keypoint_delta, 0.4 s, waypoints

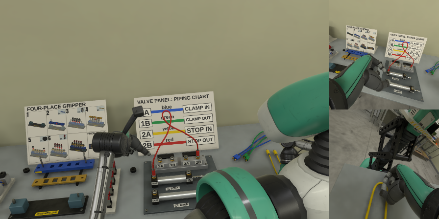R 455 811 754, 7 100 -1, -30 1 -95, 0, tips 18 38 106, 19 53 108, 7 44 69, -10 40 61, -21 40 55. L -98 480 673, 53 77 36, 55 0 -83, 15, tips 15 -26 125, 15 -68 126, 7 -44 74, -10 -40 66, -21 -39 59. Base. Camera 1673, -3 45 89, 100 6 0

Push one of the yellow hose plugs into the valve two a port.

R500452515499500498499500498t501508496i501492496m500500495r500501496l500501497 L499500500499500505503499497t500501500i500500500m500501500r500500500l500500500
